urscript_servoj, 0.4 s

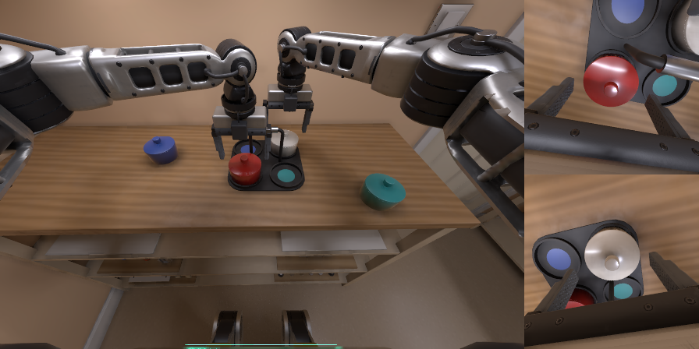R joints 97 6 -102 46 -77 87 -142, 584 -72 973, 0 0 -100, 0 -100 0, 106. L joints 96 20 -94 87 -85 88 -113, 465 46 972, 0 0 -100, -1 -100 0, 106. Torso joints 405. Base. Head 0 48. Camera 118 0 1277, 67 0 -74, 0 -100 0
servoj([1.6924, 0.1109, -1.7738, 0.7989, -1.3503, 1.5182, -2.4747]) # right
rq_move(8) # right
servoj([1.6719, 0.3437, -1.6391, 1.5226, -1.4761, 1.5422, -1.9734]) # left
rq_move(8) # left
set_torso([0.405])
set_base([0.000, 0.000, 0.0000])
set_head([-0.0017, 0.8394])

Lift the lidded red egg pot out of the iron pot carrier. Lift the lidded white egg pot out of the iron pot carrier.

servoj([1.6225, 0.1144, -1.7969, 0.8068, -1.3785, 1.4444, -2.4685]) # right
servoj([1.6178, 0.3461, -1.6962, 1.5320, -1.5239, 1.4640, -1.9662]) # left
set_base([0.000, 0.000, 0.0003])
set_head([-0.0030, 0.8388])
